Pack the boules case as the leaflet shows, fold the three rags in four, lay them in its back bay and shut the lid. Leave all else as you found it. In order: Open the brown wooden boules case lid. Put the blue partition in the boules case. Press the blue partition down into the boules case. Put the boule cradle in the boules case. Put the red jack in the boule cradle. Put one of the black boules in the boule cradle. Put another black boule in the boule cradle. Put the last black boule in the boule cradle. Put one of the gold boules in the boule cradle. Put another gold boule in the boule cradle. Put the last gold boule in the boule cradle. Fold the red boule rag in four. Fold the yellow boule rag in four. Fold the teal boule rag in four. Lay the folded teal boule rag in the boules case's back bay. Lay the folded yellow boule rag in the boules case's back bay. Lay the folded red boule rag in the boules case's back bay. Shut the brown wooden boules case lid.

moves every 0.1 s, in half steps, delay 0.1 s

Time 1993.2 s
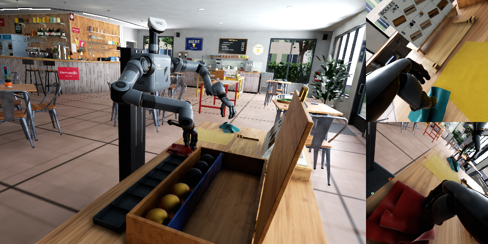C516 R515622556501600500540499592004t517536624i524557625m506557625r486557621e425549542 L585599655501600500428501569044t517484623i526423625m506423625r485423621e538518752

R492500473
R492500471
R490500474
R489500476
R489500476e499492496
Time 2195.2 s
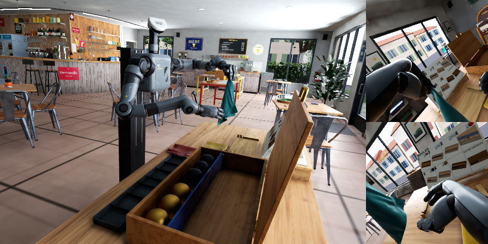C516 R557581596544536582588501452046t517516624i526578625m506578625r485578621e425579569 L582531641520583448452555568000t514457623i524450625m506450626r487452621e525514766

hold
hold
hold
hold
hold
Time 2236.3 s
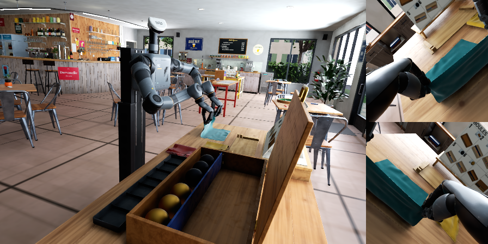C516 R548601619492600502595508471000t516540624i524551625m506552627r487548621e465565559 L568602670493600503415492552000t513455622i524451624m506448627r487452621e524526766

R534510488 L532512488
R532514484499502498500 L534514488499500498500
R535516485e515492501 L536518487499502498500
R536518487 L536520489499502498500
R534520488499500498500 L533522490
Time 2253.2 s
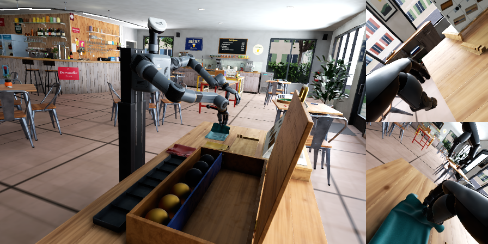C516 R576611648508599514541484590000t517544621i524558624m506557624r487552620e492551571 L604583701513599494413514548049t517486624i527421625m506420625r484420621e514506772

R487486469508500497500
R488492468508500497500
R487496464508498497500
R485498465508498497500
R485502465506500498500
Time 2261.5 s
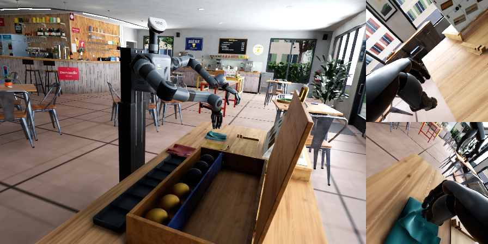C516 R563613633501600501541499591000t517541621i524557623m506558623r486558621e484548560 L604583701513599494413514548049t517486624i527421625m506420625r484420621e514506772

R504530522t501508497i500495498m500497499
R502532512t500501500i500499500m500499500
R499532504t501507498i500496499m500498499
R498526501t501513495i499492497m500497498
R497518497t499494502i500502501m500500501
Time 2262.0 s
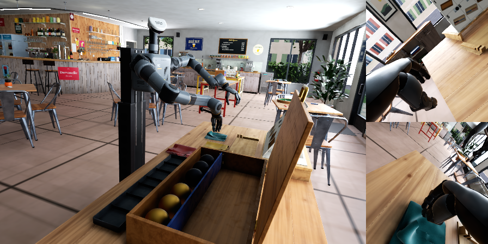C516 R563621638501600501542499591000t517544621i524555623m506556623r486558621e485552564 L604583701513599494413514548049t517486624i527421625m506420625r484420621e514506772

R495510493
R495504487i500502501
R496500482
R493502479
R492502477
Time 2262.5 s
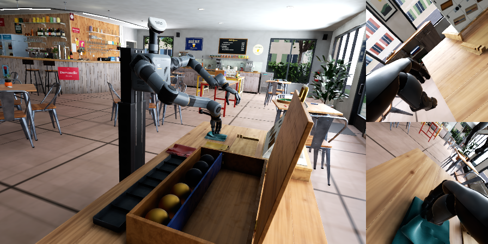C516 R562623635501600501542499591004t516537623i524557625m506557625r486558621e483552562 L604583701513599494413514548049t517486624i527421625m506420625r484420621e514506772

R490500478
R489498481
R489498481
R491500480
R491500480
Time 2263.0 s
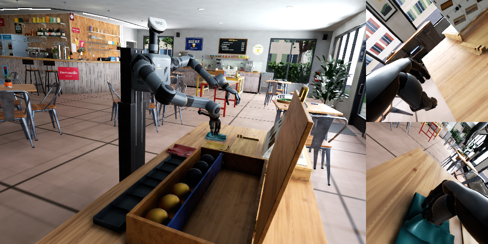C516 R560623629501600501542499591004t516537624i524557625m506557625r486558621e480551558 L604583701513599494413514548049t517486624i527421625m506420625r484420621e514506772

R491500480e493490486
R493500479
R493500479
R491500480
R491500480
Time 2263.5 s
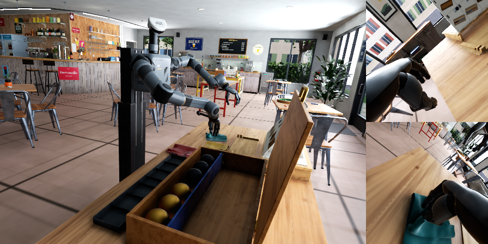C516 R557623624501600501542499591004t516537624i524557625m506557625r486558621e477550555 L604583701513599494413514548049t517486624i527421625m506420625r484420621e514506772

R491500480
R493500479
R493502479
R491500480
R491500480
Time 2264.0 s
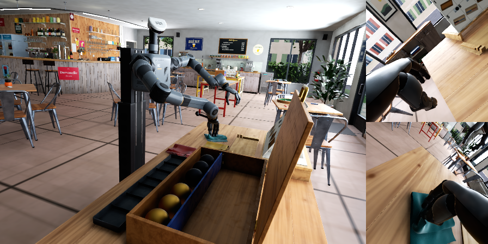C516 R555623618501600501542499591004t516537624i524557625m506557625r486558621e474549552 L604583701513599494413514548049t517486624i527421625m506420625r484420621e514506772

R489498481
R487496481
R491496480
R494494483
R495490485
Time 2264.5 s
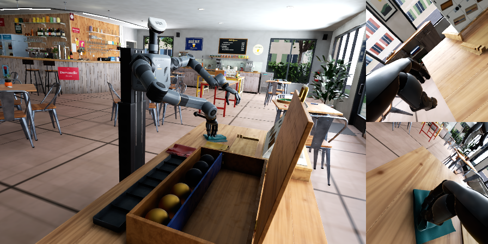C516 R552622613501600501542499591004t516537624i524557625m506557625r486558621e470547549 L604583701513599494413514548049t517486624i527421625m506420625r484420621e514506772

R495486487
R496484489
R497482491
R497482491
R497482491
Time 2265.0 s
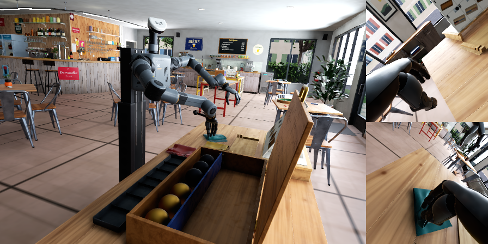C516 R551618610501600501542499591004t516537624i524557625m506557625r486558621e468545547 L604583701513599494413514548049t517486624i527421625m506420625r484420621e514506772

R495484491
R495486493
R498492494
R501494496
hold
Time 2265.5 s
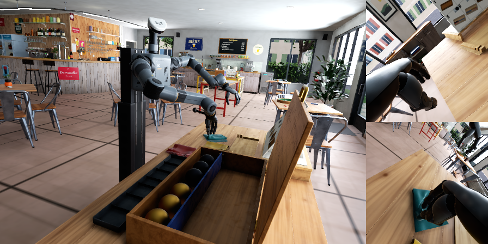C516 R550615608501600501542499591004t516537624i524557625m506557625r486558621e467543545 L604583701513599494413514548049t517486624i527421625m506420625r484420621e514506772

hold
hold
R499498498
R498494494
R497492491
R496492489
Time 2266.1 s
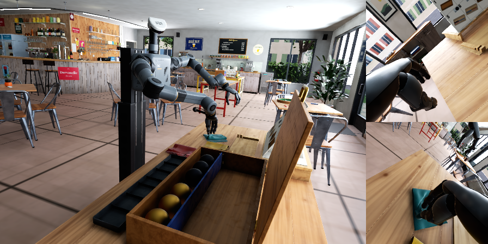C516 R550614607501600501542499591004t516537624i524557625m506557625r486558621e466542545 L604583701513599494413514548049t517486624i527421625m506420625r484420621e514506772

R496494489
R497496491
R498498494
hold
hold
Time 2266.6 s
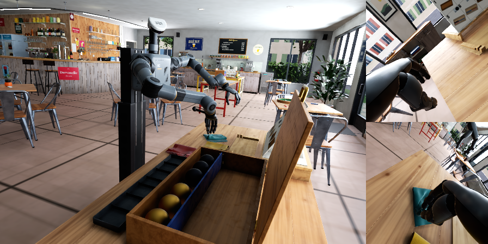C516 R550613605501600501542499591004t516537624i524557625m506557625r486558621e465542544 L604583701513599494413514548049t517486624i527421625m506420625r484420621e514506772

R503494503500496500500t501497500i500502500m500503500r500502500
R506488506500492500500
R512482510500486500500t500492500i501508500m500508500r499507500
R515476512500482500500t500498500i500503500m500502500r500502500
R517474513500480500500t500494500i501506500m500506500r499506500
R517476513500480500500t500498500i500502500m500502500r500502500e533490514
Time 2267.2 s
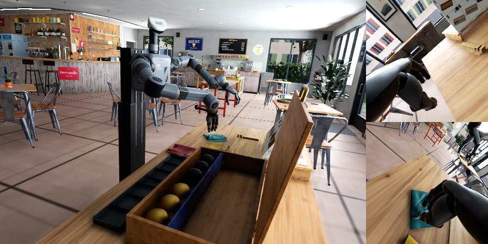C516 R552608607501600501531499595015t517531624i525563625m506562625r486562621e470541546 L604583701513599494413514548049t517486624i527421625m506420625r484420621e514506772

R520482514500480500500t500493500i501507500m500507500r499508500e533490516
R520486514500478500500t500498500i500502500m500502500r500502500
R517494513500478500500t500493500i501506500m500506500r499506500
R519496512500478500500t500498500i500502500m500502500r500501500
R519500512500478500500t500493500i501507500m500507500r499507500
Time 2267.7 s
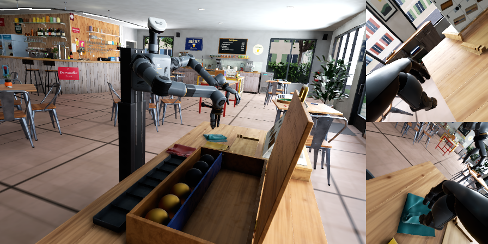C516 R557605611501600501512499599029t517524624i526570625m506570625r485570621e479540551 L604583701513599494413514548049t517486624i527421625m506420625r484420621e514506772

R519500512500478500500t500498500i500501500m500502500r500502500
R519500512500480500500t500493500i501506500m500506500r499506500
R519500512499480498500t500498500i500501500m500501500r500501500
R517500511500482500500t500493500i501507500m500506500r499506500
R513500508498486501500t500498500i500502500m500502500r500502500
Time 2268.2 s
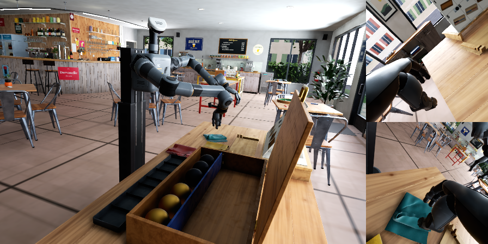C516 R562605614501600502492499600041t517518624i526575625m506575625r485575621e488541559 L604583701513599494413514548049t517486624i527421625m506420625r484420621e514506772

R511500507498490501500t500494500i501506500m500507500r499507500
R506500504500494500500t500490500i501510500m500510500r499510500
Rt500485500i501515500m500515500r499515500
Rt500485500i501514500m500514500r499514500
Ri501509500
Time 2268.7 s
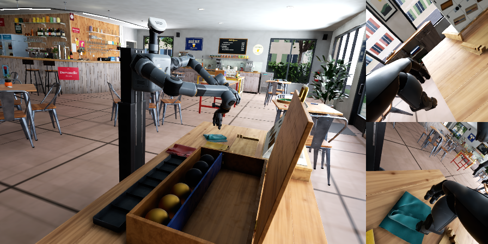C516 R564605615501600501485499599070t517504624i528591625m506590625r484591621e490541562 L604583701513599494413514548049t517486624i527421625m506420625r484420621e514506772

R500500500
hold
R500500500500504500500
R498498501500510500500
R498498501500520500500
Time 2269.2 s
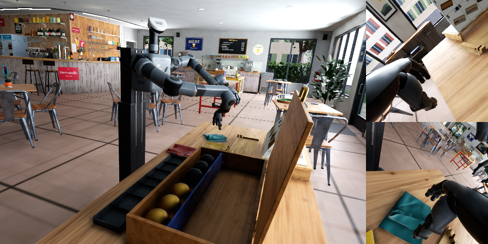C516 R564605615501600501489499599084t516497624i528597625m506597625r483597621e490541561 L604583701513599494413514548049t517486624i527421625m506420625r484420621e514506772

R499498498500526500500
R499500498500530500500i500499500
R501498497499530498500i500501500e479496478
R502498499500530500500t500504501i500498501m500499500
R504498499500532500500t500501500i500499500r500499500
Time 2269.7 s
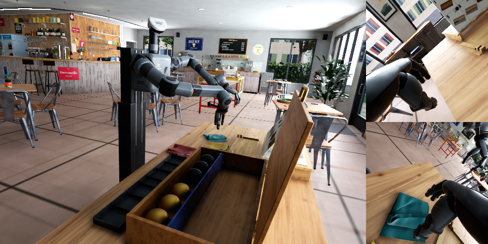C516 R565604615501600500516499599083t517497624i528597625m506596625r483597621e484540556 L604583701513599494413514548049t517486624i527421625m506420625r484420621e514506772

R502500499500532500500t500504500i500497500
R502498499502532499500t500499499i500501499
R502496499502532499500t500501500i500501500m500499500e483492483
R502498499500532500500t500498500i500501500
R501498497497530499500i500499500
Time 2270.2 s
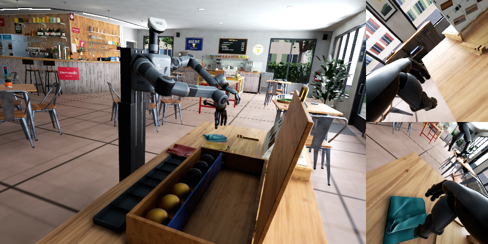C516 R566604614501600500544499590080t517499624i528596625m506595625r483596621e480539551 L604583701513599494413514548049t517486624i527421625m506420625r484420621e514506772

R500498500499530498500i500501500m500501500r500499500
R502498499500532500500i500499500m500500499
R502500499500532500500i500501500m500501500
R502500499500532500500t500504501i500497501m500499500
R501500502502532499500t500501500i500499500
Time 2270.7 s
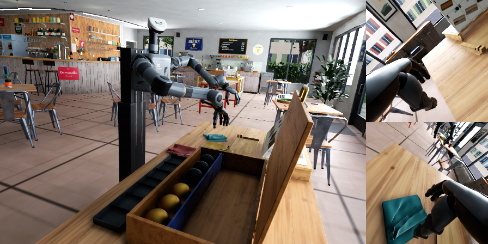C516 R566604614501600500568500573080t517499624i528596625m506596625r483595621e476540549 L604583701513599494413514548049t517486624i527421625m506420625r484420621e514506772

R500500500502532499500t500504500i500498500m500498500
R499502498500530500500t500510501i500495501m500496500
R499504498500530500500t501519501i499490501m500494500
R500504500499532498500t500496499i500503499m500501500r500499500
R500504500499532498500i500505499
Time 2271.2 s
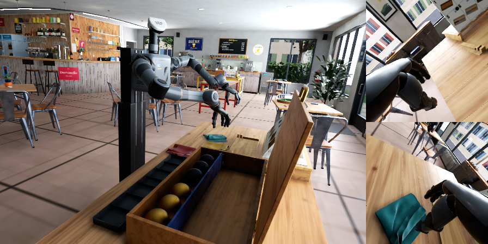C516 R566604614501600500587499550061t517512625i527588626m506591625r483595621e472545549 L604583701513599494413514548049t517486624i527421625m506420625r484420621e514506772

R500504500500532500500m500503500
R499504498500532500500
R499504498500530500500e497518510
R500502500498530501500
R500504500498532501500t500501500i500499500r500499500
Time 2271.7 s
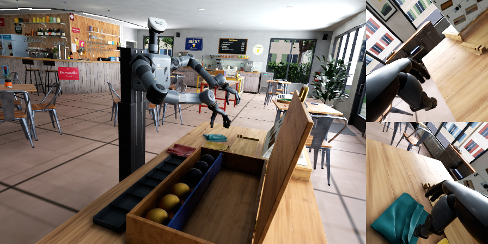C516 R566605613501600499597499523078t517499623i528594625m506594625r483594621e471551552 L604583701513599494413514548049t517486624i527421625m506420625r484420621e514505772

R498504501500532500500
R499502498500532500500
R500502500500530500500
R499504498500530500500m500499500
R499506498500532500500
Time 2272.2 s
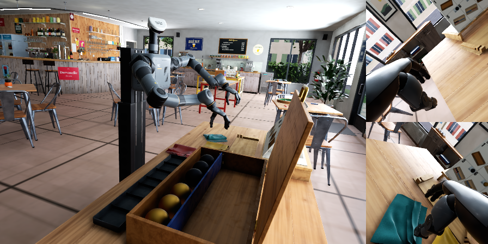C516 R566606613501600499600499493077t517500623i528593625m506594625r483594621e471557556 L604583701513599494413514548049t517486624i527421625m506420625r484420621e514506772

R499508496499532503500i500499500r500499500
R497510497499530503500
R496512495501530504500t500501500e507512514
R495514493501532504500e510510516
R495514493501532504500i500499500m500499500r500499500
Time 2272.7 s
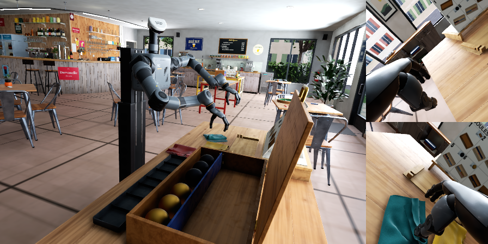C516 R565609612498600500593502464075t517501623i528592625m506593625r483593621e473561561 L604583701513599494413514548049t517486624i527421625m506420625r484420621e514506772

R494514496501530504500
R494514496501530504500t500501500
R494514494501530504500
R495512493501528504500
R495520493501522504500
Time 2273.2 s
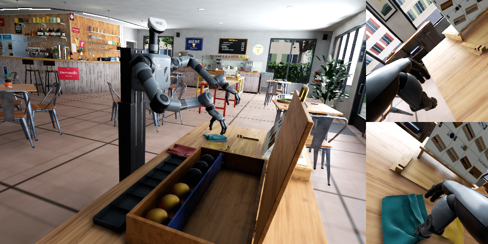C516 R563612610495600503580506440074t517502623i528592625m506592625r483592621e474566566 L604583701513599494413514548049t517486624i527421625m506420625r484420621e514506772

R497526497501512502500
R499530498
R500524500
R499514498
R500504500
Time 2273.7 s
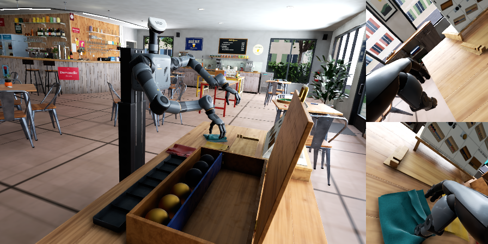C516 R563619609494600504576507436074t517502623i528592625m506592625r483592621e473568568 L604583701513599494413514548049t517486624i527421625m506420625r484420621e514506772

R500500500500502500500
R500500500
hold
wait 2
R500506500
R501514502
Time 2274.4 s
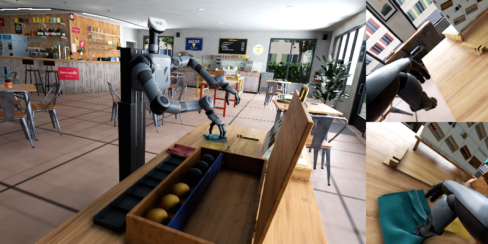C516 R563619609494600504576507435074t517502623i528592625m506592625r483592621e473568569 L604583701513599494413514548049t517486624i527421625m506420625r484420621e514506772

R501516502
R500516500
R498514501
R498510501
R501506502e503496497
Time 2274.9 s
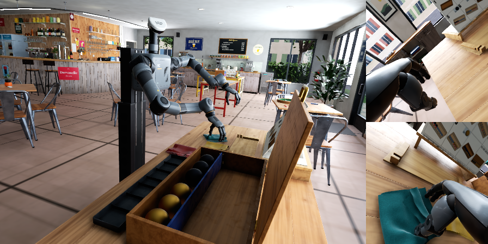C516 R563623610494600504576507435074t517502623i528592625m506592625r483592621e473569570 L604583701513599494413514548049t517486624i527421625m506420625r484420621e514506772

R500506500t500503500i500499500m500497500r500498500
R501502497t500504501m500499500r500495500
R503500497t500513500i500495500m500497499
R505500496501500502500t500503500i500497500m500496500
R507500495t500502500i500497500m500495500r500496500
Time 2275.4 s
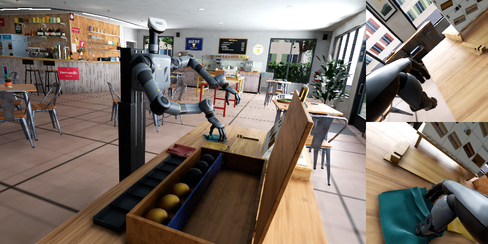C516 R564624609494600504576507435063t517510624i527589625m506589624r484588621e474568569 L604583701513599494413514548049t517486624i527421625m506420625r484420621e514506772

R507498495t500499500i500496500m500495501
R508498497501500502500t500503500m500495500r500495500
R506500498i500496500m500495500
R506500498t500503500i500496500m500495500r500495500
R505500496503500501500t500504500i500496500m500496500
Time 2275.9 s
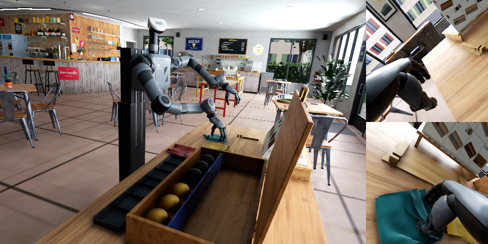C516 R565624608493600504576508435055t517512624i527584625m506582625r484582621e475568570 L604583701513599494413514548049t517486624i527421625m506420625r484420621e514506772

R505500496i500496500m500495500r500495500
R504500494501500502500t500504500i500495500
R505500496501500502500t500504500i500495500m500495500r500495500
R505500496503500503500t500504500i499494500
R505500496t500504500i499494500m500495500r500495500
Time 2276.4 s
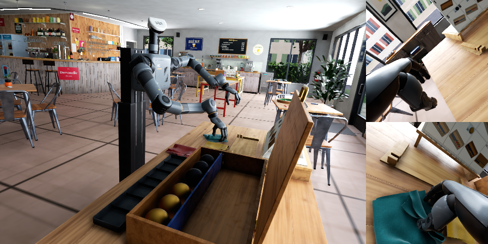C516 R567624607491599506575510435042t517517624i526577625m506575625r485575621e476567570 L604583701513599494413514548049t517486624i527421625m506420625r484420621e514506772

R505500496503500503500t500504500i499495500
R505500496t500504500i499494500m500495500r500495500
R505500496503500503500t500505500
R505502496503500503500t500505500i499495500m500495500r500495500
R507500495504500505500t500505500
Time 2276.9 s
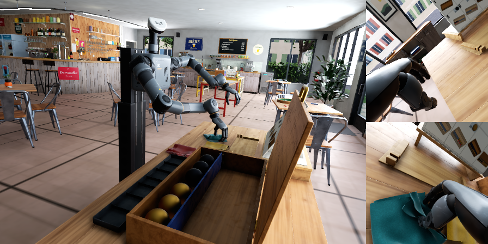C516 R568624606488599509575514436029t517523624i525568625m506568625r485569621e477567570 L604583701513599494413514548049t517486624i527421625m506420625r484420621e514506772

R505500496t500504499i500497499m500499499r500496500
R503500497501500504500t501517495i499490497m500495498r501493500
R501500497501500502500t502526491i499484495m500492497
Rt502520493i499488496m500493498
Rt501507498i500495499m500497500r500497500
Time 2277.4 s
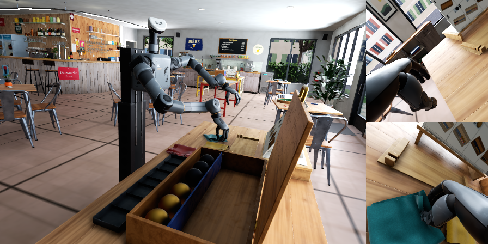C516 R569624606486598510575518436000t518542619i524556622m506560622r486560621e478566570 L604583701513599494413514548049t517486624i527421625m506420625r484420621e514506772

Rt501500501i500498500m500500501r500497500
Rt500497502i500499500r500497500
Rt500496502i500499500m500500501r500497500
Rt500495502i500500501r500497500
Rt500495502m500500501
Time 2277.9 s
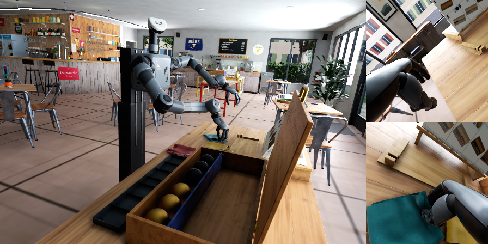C516 R569624606486598510575518436001t517540621i524556623m506559623r487556621e478566570 L604583701513599494413514548049t517486624i527421625m506420625r484420621e514506772

hold
Rt500497501r500499500
Rr500499500
hold
hold
Rt500499500
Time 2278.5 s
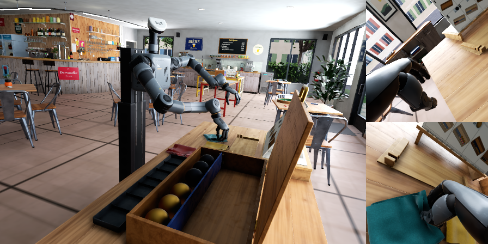C516 R569624606486598510575518436008t517534623i524557624m506559624r487554621e478566570 L604583701513599494413514548049t517486624i527421625m506420625r484420621e514506772

Ri500501500
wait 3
R500498500
R502496499t500499500
R506498494499500498500t500498501i500502501m500502501r500503500
R509500490t500497501i500504501m500503501r499507500
R509500490496500495500t500492500i501511500m500509500r499513500
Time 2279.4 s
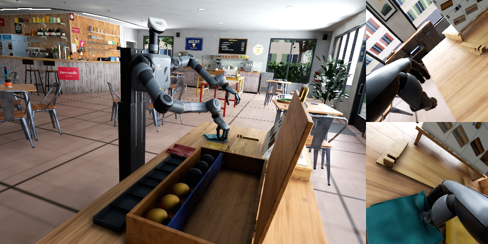C516 R570623605486599510575517436012t517532624i525559625m506561625r487556621e478566570 L604583701513599494413514548049t517486624i527421625m506420625r484420621e514506772

R506498494492500490500t500499500i500504500m500502500r499507500
R506500494490500489500t500495500i501506500m500506500r499508500
R507498495491500488500t500498500i500502500m500502500r500503500
R508498493492500490500t500492500i501508500m500508500r499508500
R508500493493500492500t500498500i500501500m500501500r500502500
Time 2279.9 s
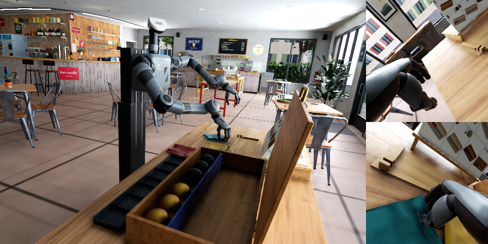C516 R572623603496600502576505435027t517525624i525569625m506569625r486569621e477566570 L604583701513599494413514548049t517486624i527421625m506420625r484420621e514506772

R508498493494500494500t500494500i501505500m500506500r499506500
R507496495495500493500t500491500i501509500m500509500r499509500
Rt500490500i501511500m500511500r499510500
hold
R498492501
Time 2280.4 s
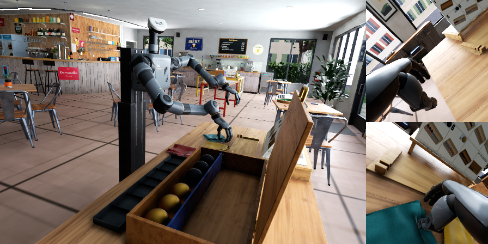C516 R574622601500600499576499435050t517514624i527580625m506581625r484580621e477566570 L604583701513599494413514548049t517486624i527421625m506420625r484420621e514506772

R498484501
R500474500t500499500e505488492
R500470500
R500466500
R501464502
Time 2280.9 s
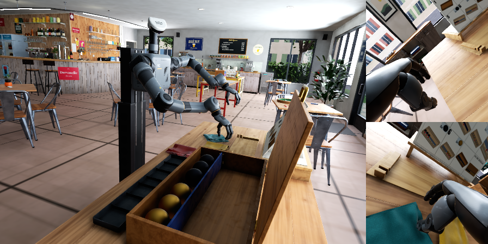C516 R574616602500600499576499435052t517513624i527581625m506581625r484581621e478564568 L604583701513599494413514548049t517486624i527421625m506420625r484420621e514506772

R503466501
R501472502
R500484500
hold
hold
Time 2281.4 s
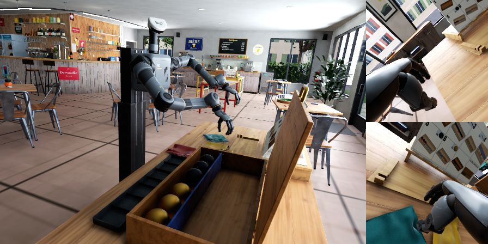C516 R574610602500600499576499435052t517513624i527581625m506581625r484581621e479563567 L604583701513599494413514548049t517486624i527421625m506420625r484420621e514506772

R496498495500494500500r500501500 L494502489500502500500t500501500i500499500m500499500r500499500
R493496492500488500500t500498500i500501500m500501500r500502500 L489506474503508501500t500502500i500498500m500498500r500498500
R488494485500480500500 L482510456503514503500
R486492478500472500500t500498500i500502500m500502500r500502500 L476510440504518505500t500502500i500498500m500498500r500498500
R486492473500468500500 L474510433504520505500t500502500
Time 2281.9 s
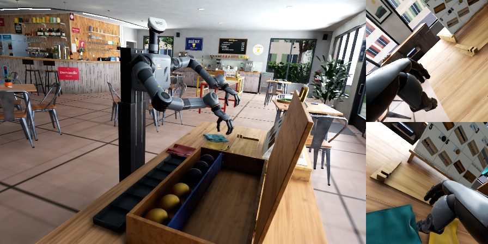C516 R572609599500600499584499447055t517511624i527582625m506582625r484583621e474561562 L600585692511599495418512556053t516488624i527419625m506418625r484418621e517509771

R486492473500466500500t500498500i500502500m500502500r500502500e469476456 L474512435505520507500t500502500i500498500m500498500r500498500
R485492476500466500500e469472456 L474514435505520507500t500502500i500498500r500498500
R485492476500466500500t500498500i500502500m500502500r500502500 L471514432504520505500t500502500i500498500m500498500r500498500
R484492474500466500500 L469512431504522505500t500502500i500498500m500498500r500498500
R486492473500466500500t500498500i500502500m500502500r500502500 L469512432505522507500t500502500i500498500m500498500r500498500
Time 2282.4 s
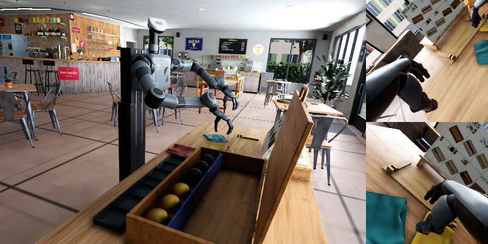C516 R568607592501600498597499476059t517509624i527585625m506585625r484585621e466555551 L592588674505600498430505571058t516490624i527416625m506416625r484416621e525517766

R487494475502466499500 L468512435503520508500t500502500i500498500m500498500r500498500e532522471
R487496477502466499500t500498500i500502500 L466514436502520506500t501502500i500498500m500498500r500498500e531520469
R488496479500466500500i500501500m500501500 L468516441501518502500
R489498483500468500500t500498500i500501500m500502500r500501500 L470518447500516500500t500502500i500498500m500498500r500498500
R489500483500468500500i500501500 L472518451500516500500m500499500
